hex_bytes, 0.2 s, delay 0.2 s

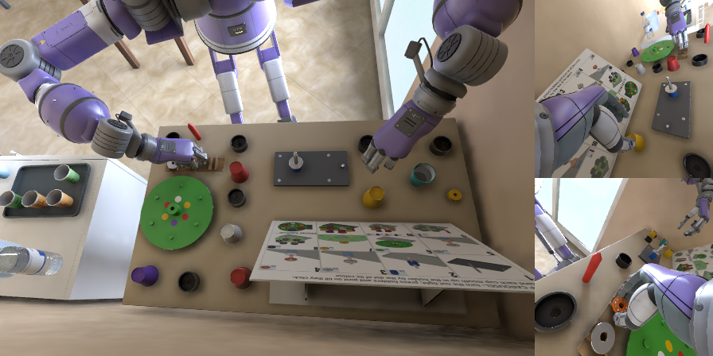R -305 697 338, -1 100 0, 99 1 13, 28, tips 15 25 124, 24 69 125, 6 68 125, -10 40 63. L 164 558 263, 0 100 0, 74 0 67, 40, tips 15 -20 125, 24 -74 126, 6 -74 126, -10 -40 66. Camera 721, -12 92 37, 99 13 0

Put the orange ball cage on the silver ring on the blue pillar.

7BD95C6957FF80084CDB080080080080080080080080080080080D7E7800800800800800800965800800800800800800800800800800800800
